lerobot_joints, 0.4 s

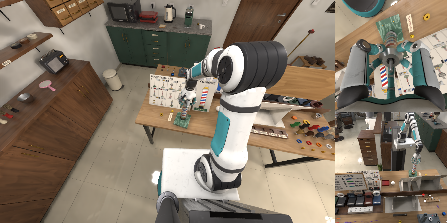R joints -8 22 114 0 45 8, 532 67 268, -2 0 -100, 100 0 -2, 52, tips 0 -35 146, 33 -11 146, 20 27 145, -21 27 146, -32 -11 145. Torso joints 804. Base. Camera 12 190 937, 54 2 -84, 3 -100 0
{"j1.pos": -7.8, "j2.pos": 22.3, "j3.pos": 113.6, "j4.pos": 0.2, "j5.pos": 45.0, "j6.pos": 7.6, "grip.pos": 33, "thumb_x.pos": 0.0, "thumb_y.pos": -34.6, "thumb_z.pos": 145.6, "index_x.pos": 32.5, "index_y.pos": -11.0, "index_z.pos": 145.5, "middle_x.pos": 19.5, "middle_y.pos": 26.8, "middle_z.pos": 145.2, "ring_x.pos": -20.7, "ring_y.pos": 27.2, "ring_z.pos": 145.6, "little_x.pos": -32.4, "little_y.pos": -11.2, "little_z.pos": 145.3, "t1.pos": 803.8, "forward.pos": 0.0, "left.pos": 0.0, "turn_left.pos": 0.0}

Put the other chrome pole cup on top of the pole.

{"j1.pos": -7.8, "j2.pos": 22.5, "j3.pos": 113.7, "j4.pos": 0.2, "j5.pos": 44.7, "j6.pos": 7.6, "grip.pos": 15, "thumb_x.pos": 0.0, "thumb_y.pos": -23.1, "thumb_z.pos": 141.3, "index_x.pos": 14.7, "index_y.pos": -7.7, "index_z.pos": 137.6, "middle_x.pos": 10.7, "middle_y.pos": 14.8, "middle_z.pos": 139.3, "ring_x.pos": -13.2, "ring_y.pos": 11.6, "ring_z.pos": 138.7, "little_x.pos": -16.2, "little_y.pos": -4.0, "little_z.pos": 138.3, "t1.pos": 803.7, "forward.pos": 0.0, "left.pos": 0.0, "turn_left.pos": 0.0}
